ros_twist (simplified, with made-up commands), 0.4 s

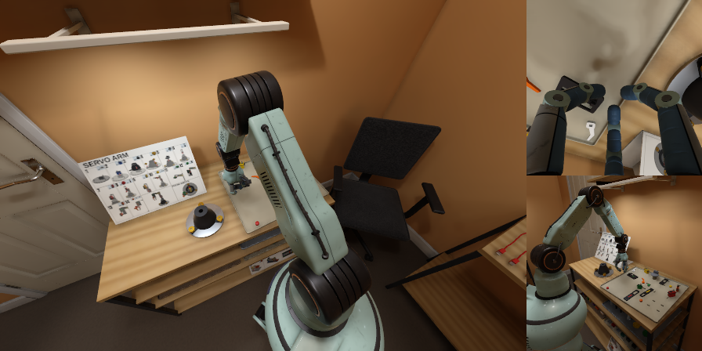R 472 -149 873, 0 -1 -100, 42 91 -1, 23, tips 0 -22 145, 16 9 144, -16 9 144. Base. Head -48 48. Camera 23 152 1553, 45 -50 -74, -74 -67 0

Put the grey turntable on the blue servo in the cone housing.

twist: {linear: {x: 0.032, y: -0.097, z: 0.051}, angular: {x: 0.00, y: -0.01, z: -0.60}}
gripper: {position: 0.038}
thumb: {thumb_x: 0.000, thumb_y: 0.000, thumb_z: 0.000}
index: {index_x: 0.000, index_y: 0.000, index_z: 0.000}
middle: {middle_x: 0.000, middle_y: 0.000, middle_z: 0.000}
cmd_vel: {linear: {x: 0.000, y: 0.000}, angular: {z: 0.000}}
head: {pan: 0.00, tilt: 0.00}
